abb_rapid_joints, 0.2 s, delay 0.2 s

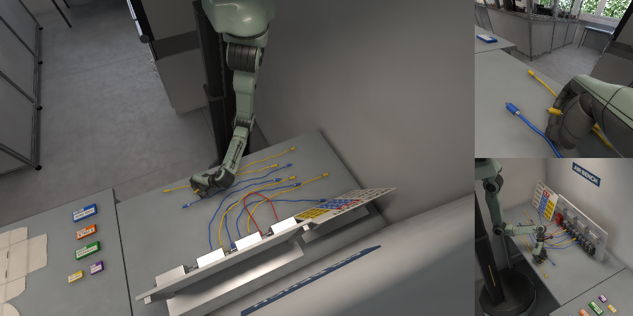R joints 37 -8 108 -42 -100 125, 266 -334 859, 17 -37 -91, -94 -33 -5, 6, tips 22 39 128, 24 74 131, 8 53 90, -13 49 79. Torso joints 739. Base. Camera 731 -271 1968, -46 16 -87, 36 93 -1
MoveAbsJ [36.7,-8.4,108.1,-41.6,-100.1,125.5], vmax, fine, tool0;
g_MoveTo 5.5;
Set_thumb [21.8,38.9,128.2];
Set_index [23.7,74.2,130.9];
Set_middle [8.2,52.8,89.5];
Set_ring [-13.4,48.7,79.4];
Set_torso [739.4];
Set_base [0.0,0.0,0.0];

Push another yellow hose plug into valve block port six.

MoveAbsJ [37.3,-8.8,108.4,-41.4,-99.6,125.1], vmax, fine, tool0;
g_MoveTo 5.3;
Set_thumb [21.1,39.6,128.1];
Set_index [23.8,74.4,130.6];
Set_middle [8.2,52.9,89.6];
Set_ring [-13.5,48.8,78.9];
Set_base [0.1,0.0,0.0];
